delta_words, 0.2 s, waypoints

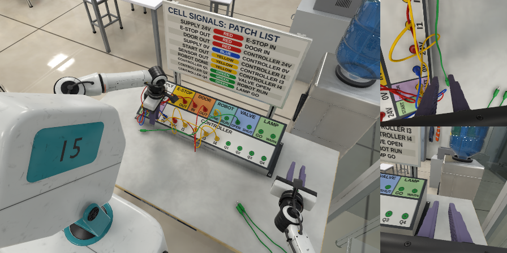R 393 808 447, 44 34 83, 88 0 -47, 23. L -158 866 724, -15 99 4, -37 -2 -93, 23. Base. Camera 981, 0 79 62, 100 0 0

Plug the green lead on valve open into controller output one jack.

R right 0 L left 29 down 23 away 9 tipaway 5 ccw 4 tipleft 12
